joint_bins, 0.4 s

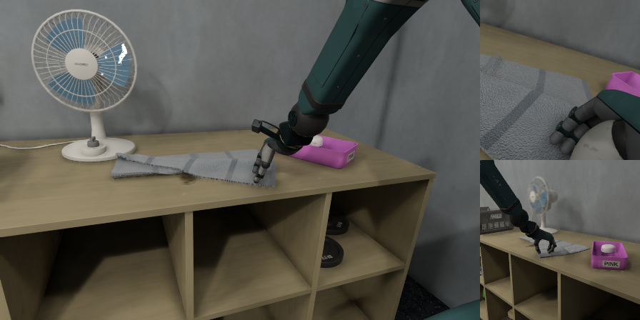R joints 0 34 109 -10 32, 676 28 699, 22 32 -92, 90 -42 7, 32, tips 15 23 124, 22 70 126, 4 71 125. Torso joints 399. Camera 14 336 993, 88 -34 -34, -35 -94 4

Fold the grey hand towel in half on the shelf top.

128 129 128 128 128 66 128 131 128 128 125 128 128 124 128 128
